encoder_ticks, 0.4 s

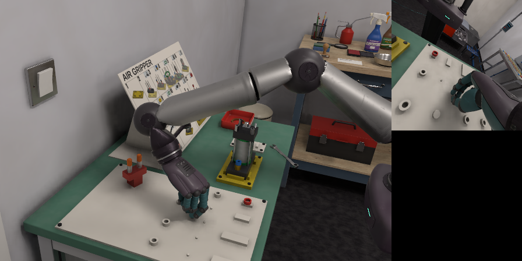R joints -11 64 19 48 5 99 -143, 553 215 19, 0 0 -100, -97 24 0, 1, tips 15 40 124, 24 56 125, 6 56 125, -10 41 63, -21 40 57. Torso joints 633. Base. Camera 344 881 588, 27 -85 -46, -94 -33 6
1926,2773,2261,2600,2106,3178,425,1,15,40,124,24,56,125,6,56,125,-10,41,63,-21,40,57,633,0,0,2048

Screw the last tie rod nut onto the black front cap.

1926,2772,2261,2600,2107,3178,425,0,16,47,121,23,51,124,6,52,123,-10,41,59,-21,40,55,633,0,0,2048
